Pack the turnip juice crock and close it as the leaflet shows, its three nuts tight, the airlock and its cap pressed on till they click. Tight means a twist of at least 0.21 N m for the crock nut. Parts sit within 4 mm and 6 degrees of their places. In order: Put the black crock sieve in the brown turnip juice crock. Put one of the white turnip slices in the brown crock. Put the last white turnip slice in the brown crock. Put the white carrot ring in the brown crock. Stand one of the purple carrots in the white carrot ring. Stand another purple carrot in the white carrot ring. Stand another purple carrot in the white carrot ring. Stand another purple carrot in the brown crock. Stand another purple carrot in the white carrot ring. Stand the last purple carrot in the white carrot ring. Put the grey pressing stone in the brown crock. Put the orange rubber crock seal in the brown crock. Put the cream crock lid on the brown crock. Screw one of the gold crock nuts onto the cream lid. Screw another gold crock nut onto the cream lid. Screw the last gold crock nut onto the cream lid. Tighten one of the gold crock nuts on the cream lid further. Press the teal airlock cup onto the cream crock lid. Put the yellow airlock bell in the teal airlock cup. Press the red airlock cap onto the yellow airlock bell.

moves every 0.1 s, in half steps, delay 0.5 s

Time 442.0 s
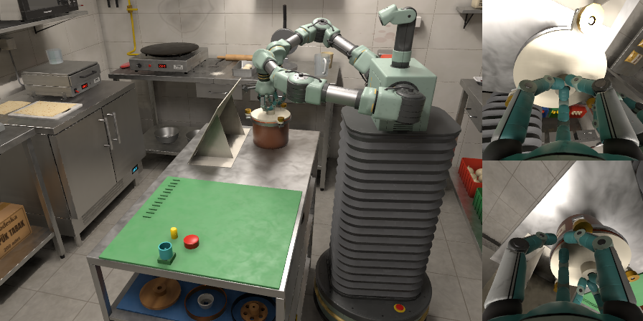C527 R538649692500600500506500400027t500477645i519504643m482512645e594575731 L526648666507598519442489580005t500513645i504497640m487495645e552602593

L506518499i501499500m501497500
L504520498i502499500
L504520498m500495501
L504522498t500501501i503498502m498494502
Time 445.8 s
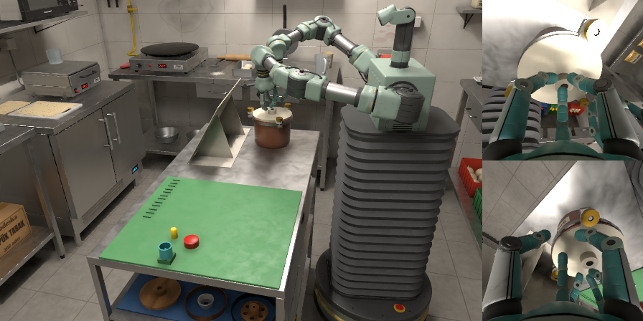C527 R538644692500600500506500400044t500470646i526515647m474515647e596573731 L526644666510598518440492579018t500517647i515491647m485491646e553599594

L487504430513570506500t500524500i524486500m476486500
L489510431515570507500t500525500i524486500m476486500
L491516433515570507500t500518500i518490499m482489499
L488522436516570508500m490494499e490524446
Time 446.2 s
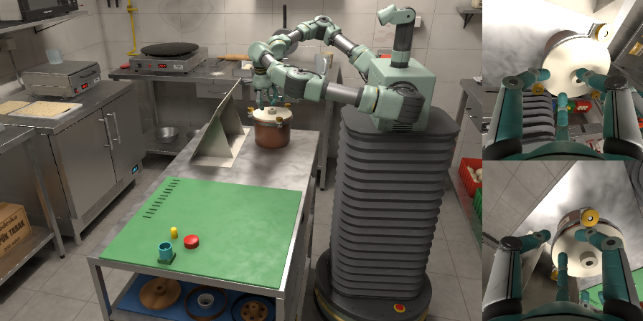C527 R538644692500600500506500400044t500470646i526515647m474515647e596573731 L523638655511598519451488586056t500537647i530482647m469482647e549595582

L488528439516570508500t500507499e491526454
L487536443518570510500t500504499e491532457
L488542446518570510500t500501500
L489544450518566510500t500499500
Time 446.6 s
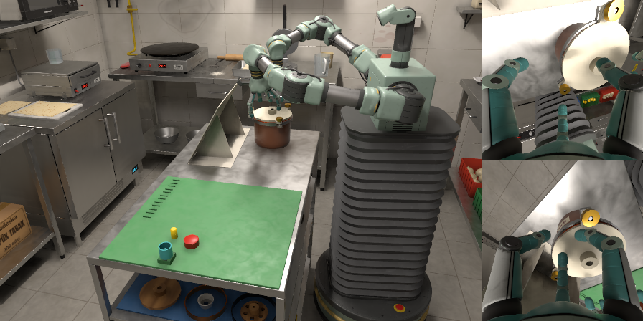C527 R538644692500600500506500400044t500470646i526515647m474515647e596573731 L521639644515597521488480597124t500570647i561465648m439465648e547595571

L491542454515560510500
L497532466512546507500
L499522479509530505500
L502510488506516502500
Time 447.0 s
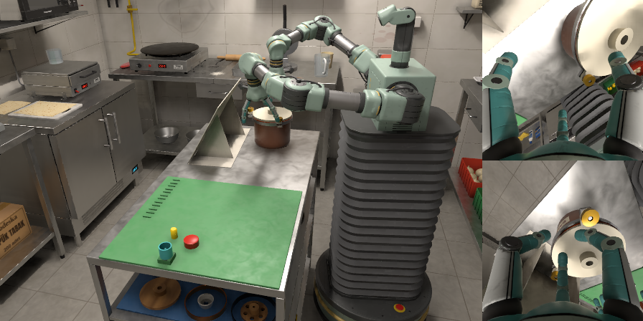C527 R538644692500600500506500400044t500470646i526515647m474515647e596573731 L519643634519595524527472592142t500583646i570459647m429459646e545599561

hold
hold
L503498497
hold
